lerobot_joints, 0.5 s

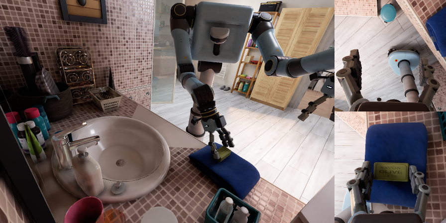R joints 32 -10 64 17 -74 -39, 617 -54 66, 33 44 -83, 68 -73 -11, 72. L joints 53 0 62 0 -115 0, 615 242 223, 0 0 -100, 0 -100 0, 104. Torso joints 557. Camera 1065 -303 458, -88 4 -47, 0 100 9
{"right_j1.pos": 31.7, "right_j2.pos": -9.7, "right_j3.pos": 64.1, "right_j4.pos": 17.3, "right_j5.pos": -73.6, "right_j6.pos": -39.3, "right_grip.pos": 69, "left_j1.pos": 53.3, "left_j2.pos": 0.0, "left_j3.pos": 62.2, "left_j4.pos": 0.0, "left_j5.pos": -115.0, "left_j6.pos": 0.0, "left_grip.pos": 100, "t1.pos": 557.3}

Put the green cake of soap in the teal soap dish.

{"right_j1.pos": 32.1, "right_j2.pos": -9.2, "right_j3.pos": 67.2, "right_j4.pos": 17.5, "right_j5.pos": -76.9, "right_j6.pos": -38.4, "right_grip.pos": 56, "left_j1.pos": 53.3, "left_j2.pos": 0.0, "left_j3.pos": 62.3, "left_j4.pos": 0.0, "left_j5.pos": -115.0, "left_j6.pos": 0.0, "left_grip.pos": 100, "t1.pos": 557.3}
